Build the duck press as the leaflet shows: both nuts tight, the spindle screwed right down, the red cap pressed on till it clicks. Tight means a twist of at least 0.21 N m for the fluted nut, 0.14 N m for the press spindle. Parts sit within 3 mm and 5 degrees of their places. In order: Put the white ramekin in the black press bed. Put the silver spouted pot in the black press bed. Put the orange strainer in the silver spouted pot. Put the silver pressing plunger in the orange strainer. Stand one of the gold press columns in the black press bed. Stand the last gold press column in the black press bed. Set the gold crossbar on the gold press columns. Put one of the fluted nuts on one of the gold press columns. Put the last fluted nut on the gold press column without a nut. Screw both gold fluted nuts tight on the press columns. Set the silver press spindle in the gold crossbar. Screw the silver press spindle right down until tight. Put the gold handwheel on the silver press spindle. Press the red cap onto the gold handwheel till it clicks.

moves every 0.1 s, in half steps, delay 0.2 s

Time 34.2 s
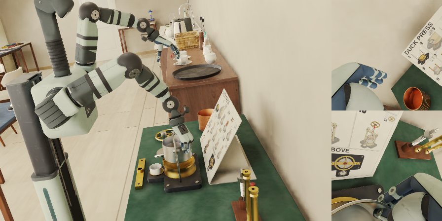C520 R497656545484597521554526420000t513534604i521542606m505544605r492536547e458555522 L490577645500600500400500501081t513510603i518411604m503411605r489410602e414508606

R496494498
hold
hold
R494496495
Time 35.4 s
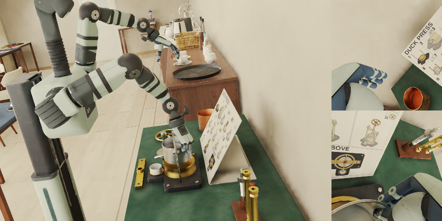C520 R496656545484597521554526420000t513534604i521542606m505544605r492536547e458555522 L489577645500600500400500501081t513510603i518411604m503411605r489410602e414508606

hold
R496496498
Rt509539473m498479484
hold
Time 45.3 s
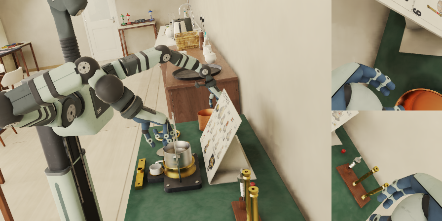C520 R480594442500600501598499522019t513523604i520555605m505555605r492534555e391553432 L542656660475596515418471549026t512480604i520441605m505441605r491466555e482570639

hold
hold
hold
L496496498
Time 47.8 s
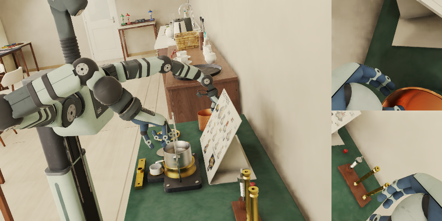C520 R480594443500600500598500522019t513523604i520555605m505555605r492534555e391553432 L543669660475596514418471549026t512480604i520441605m505441605r491466555e482583641

L497500499
hold
Lt500499500i500502500m500502500
Lt500496500i500505500m500505500
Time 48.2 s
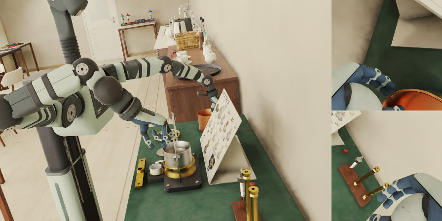C520 R480594443500600500598500522019t513523604i520555605m505555605r492534555e391553432 L543670660475596514418471549026t512480604i520441605m505441605r491466555e482583641

Lm500505500
Lt500496500i500505500m500505500
Lt500497500i500505500m500505500
Lt500497500i500505500m500505500
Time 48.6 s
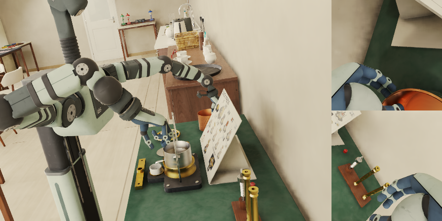C520 R480594443500600500598500522019t513523604i520555605m505555605r492534555e391553432 L543670660475596514418471549017t513476604i520446605m505446605r491466555e482583641

Lt500497500i500505500m500505500
Lt500496500i500506500m500505500
Lt500496500i500506500m500505500
Lt500496501i500506500m500506500
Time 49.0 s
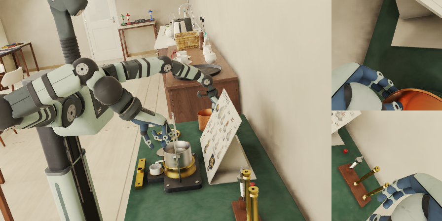C520 R480594443500600500598500522019t513523604i520555605m505555605r492534555e391553432 L543670660475596514418471549007t513472604i520453606m505452606r491466555e482583641

Lt500496500i500503499
Lt500495500i500501499m500500499
Lt501490497i499506498m500505497
Lt503475487i496514494m499513492r500500498
Lt506463476i493522489m498520487
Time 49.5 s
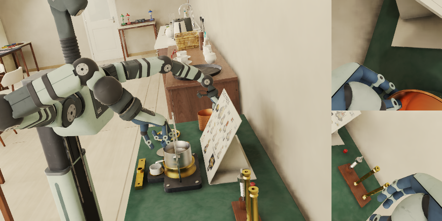C520 R480594443500600500598500522019t513523604i520555605m505555605r492534555e391553432 L543670660475596514418471549001t513469605i520456606m505455606r491466555e482583641

Lt506461472i492522487m498521485r500500497
L497496499t507461473i492521488
Lm498521486r500500498
Lr500500498
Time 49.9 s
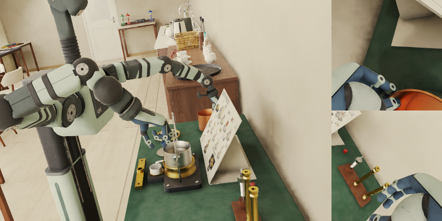C520 R480594443500600500598500522019t513523604i520555605m505555605r492534555e391553432 L543670660475596514417471549000t512467604i520458605m505457605r491466552e482583641

Lr500500498
hold
Lr500499498
L496488498
L496478498
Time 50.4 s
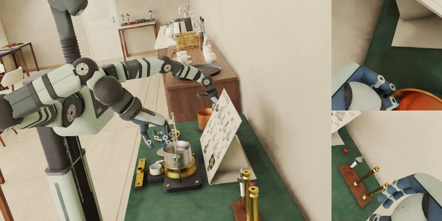C520 R480594443500600500598500522019t513523604i520555605m505555605r492534555e391553432 L543670660475596514417472549000t513467604i520458605m505457605r491466550e482583641

L499462498r500499498
L497452499
L496466498
L496484498
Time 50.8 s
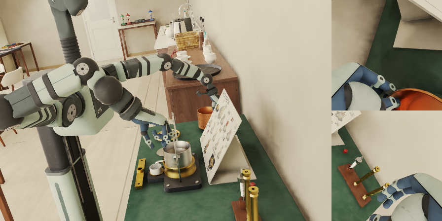C520 R480594443500600500598500522019t513523604i520555605m505555605r492534555e391553432 L543665660475596514417472549000t513467604i520458605m505457605r491464548e482577641

hold
L497496499501500502500
L497490499
L497458499
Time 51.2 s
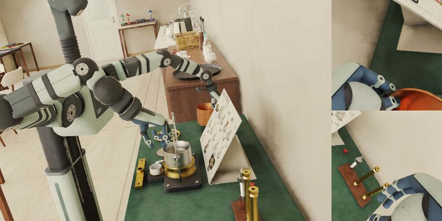C520 R480594443500600500598500522019t513523604i520555605m505555605r492534555e391553432 L543662660475596514417472549000t513467604i520458605m505457605r491464547e482575640

L496424498
L496402498
R496500498 L498390497
L496388498502500503500
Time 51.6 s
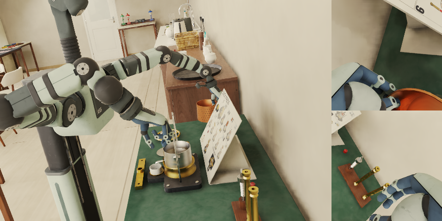C520 R480594443500600500598500522019t513523604i520555605m505555605r492534555e391553432 L543651660475596514417472549000t513467604i520458605m505457605r491464547e481565639

L496382498
L497384499
L498388501
L498392501
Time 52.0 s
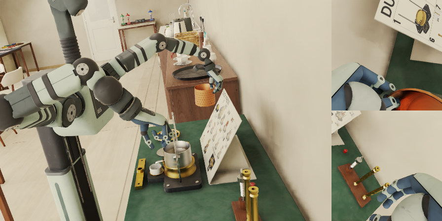C520 R480594443500600500598500522019t513523604i520555605m505555605r492534555e391553432 L543627660475596514418471548000t513467604i520458605m505457605r491464547e477550638

L497396492
L493428458500500500500
L491464419
L488482397500500500500
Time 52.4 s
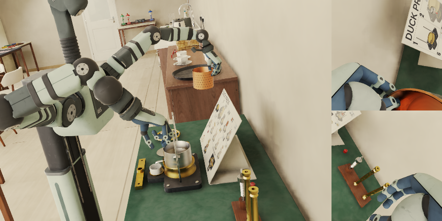C520 R480594443500600500598500522019t513523604i520555605m505555605r492534555e391553432 L543605659475596514417471548000t512467604i520458605m505457605r491464547e472542637

L486488391500500500500
L483492393499500498500
L479496395
L475496393
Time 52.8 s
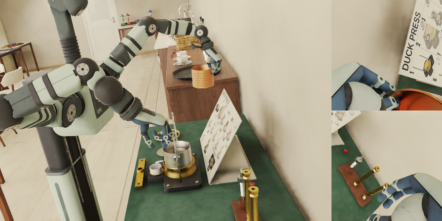C520 R480594443500600500598500522019t513523604i520555605m505555605r492534555e391553432 L541602636476596514417472549000t512467604i520458605m505457605r491464547e471530619

L473496393499500498500
L471496394
L467494394
L463496397498500501500
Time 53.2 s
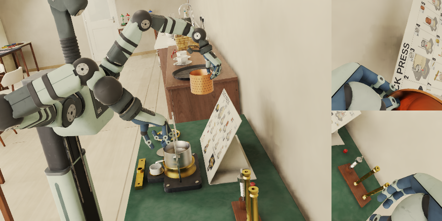C520 R480594443500600500598500522019t513523604i520555605m505555605r492534555e391553432 L536602613478597513417475549000t512467604i520458605m505457605r491464547e465523601

L461500401497500499500
L459502402e464496430
L458504403499500498500e461494439
L456510404e459488465
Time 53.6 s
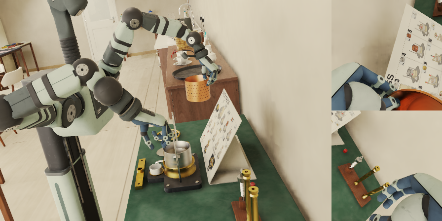C520 R480594443500600500598500522019t513523604i520555605m505555605r492534555e391553432 L529602589479597512416476549000t512467604i520458605m505457605r491464547e457520585

L453516406e463486482
L446526411e469488487
L444536415e479492490
L442546426e492498496
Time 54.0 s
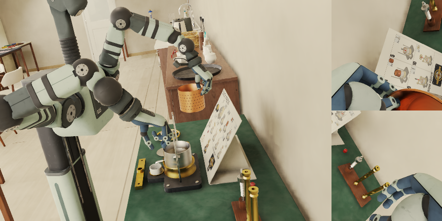C520 R480594442500600500598500522019t513523604i520555605m505555605r492534555e391553432 L519606567480597511416477549000t512467604i520458605m505457605r491464547e448517579

L440556434e504504499
L441568453e521510503
L445578472e538516506
L458572492e547522512
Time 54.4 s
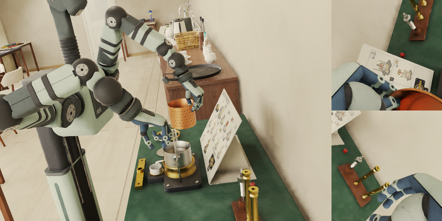C520 R480594442500600500598500522019t513523604i520555605m505555605r492534555e391553432 L506618551480597511416477549000t512467604i520458605m505457605r491464547e448517578

L472558502e549524515
L483532504e531516510
hold
Lt508461473i493522487
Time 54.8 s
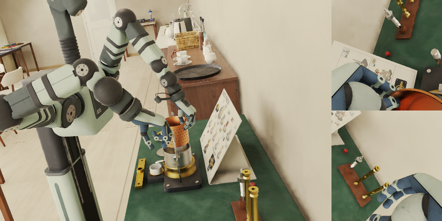C520 R480594443500600500598500522019t513523604i520555605m505555605r492534555e391553432 L498633549480597511416477549000t512467604i520458605m505457605r491464547e457521581

hold
hold
hold
L501498504
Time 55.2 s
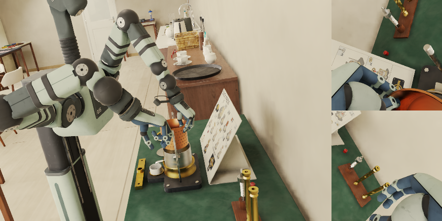C520 R480594442500600500598500522019t513523604i520555605m505555605r492534555e391553432 L498633549480597511416477549000t512467604i520458605m505457605r491464547e457521581

L502498506
hold
hold
L496500501
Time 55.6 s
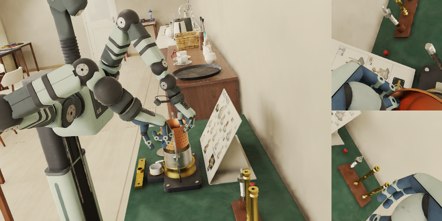C520 R480594442500600500598500522019t513523604i520555605m505555605r492534555e391553432 L499633549480597511416477549000t512467604i520458605m505457605r491464547e457521581

L496504501498500501500
L497506499
L498506501500500500500
hold
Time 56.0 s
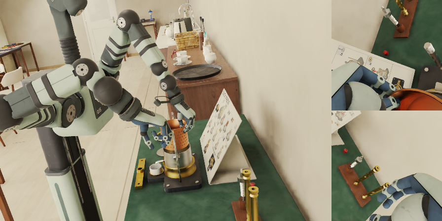C520 R480594442500600500598500522019t513523604i520555605m505555605r492534555e391553432 L498634549480597510416477550000t512467604i520458605m505457605r491464547e458522581

L498498504500500500500
hold
hold
L498498501503500501500
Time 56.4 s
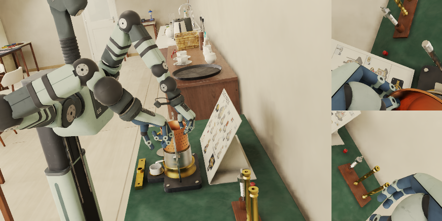C520 R480594442500600500598500522019t513523604i520555605m505555605r492534555e391553432 L498635549481598510416478550000t512467604i520458605m505457605r491464547e458522581

L499498498504500499500e503504498
Le504504499
hold
hold
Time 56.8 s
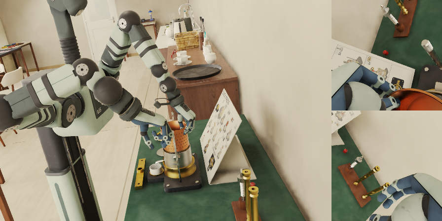C520 R480594442500600500598500522019t513523604i520555605m505555605r492534555e391553432 L498635548481598511416478549000t512467604i520458605m505457605r491464547e458523580

hold
hold
L497496502
hold
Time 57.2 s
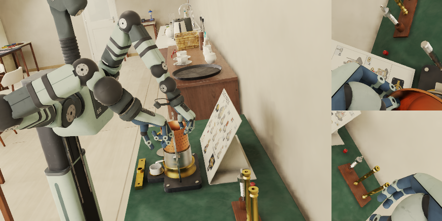C520 R480594442500600500598500522019t513523604i520555605m505555605r492534555e391553432 L498635548481598511416478549000t512467604i520458605m505457605r491464547e458523580

hold
L498498504
hold
hold
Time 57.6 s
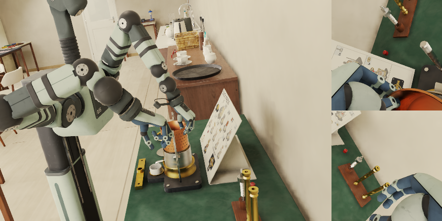C520 R480594442500600500598500522019t513523604i520555605m505555605r492534555e391553432 L498635548481598511416478549000t512467604i520458605m505457605r491464547e458523580

Lt509461472
L498498504
hold
hold
hold
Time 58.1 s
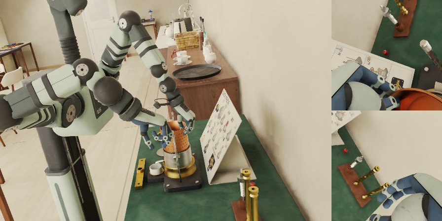C520 R480594442500600500598500522019t513523604i520555605m505555605r492534555e391553432 L498636549481598511416478549000t513467604i520458605m505457605r491464547e458523580

L499496503498500501500
hold
L499496503498500501500
hold
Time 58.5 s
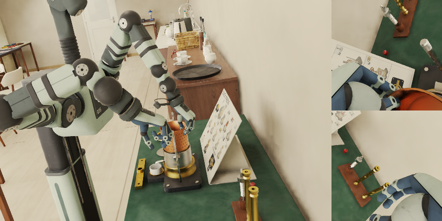C520 R480594442500600500598500522019t513523604i520555605m505555605r492534555e391553432 L498636549481598511416478550000t513467604i520458605m505457605r491464547e459523581

hold
hold
L498500501
L497504502
L497506502
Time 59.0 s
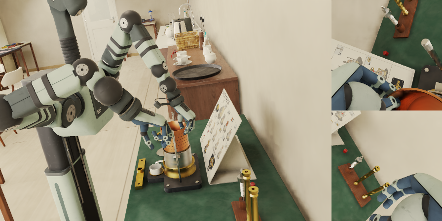C520 R480594442500600500598500522019t513523604i520555605m505555605r492534555e391553432 L498636549481598510416479550000t513467604i520458605m505457605r491464547e459523581

L498506501
hold
hold
hold
